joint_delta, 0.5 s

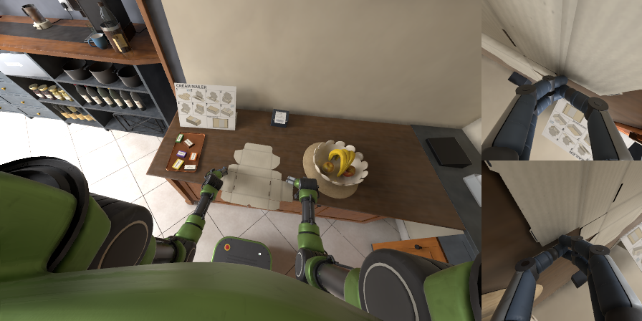R joints 4 -1 81 -14 -57 -70, 554 -212 18, 51 43 -75, 1 87 50, 0, tips 0 0 143, 12 4 146, -12 4 146. L joints -3 -8 82 -35 -43 -40, 553 202 20, 74 -29 -60, 1 91 -42, 0, tips 0 -2 141, 12 0 144, -12 0 144. Torso joints 779. Base. Camera 98 12 939, 50 9 -86, 18 -98 0

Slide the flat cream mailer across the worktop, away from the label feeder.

R500492509503497491500t500505498i500494498m500495498 L497487510494493507500t500479484i500518489m500518489 B500500500
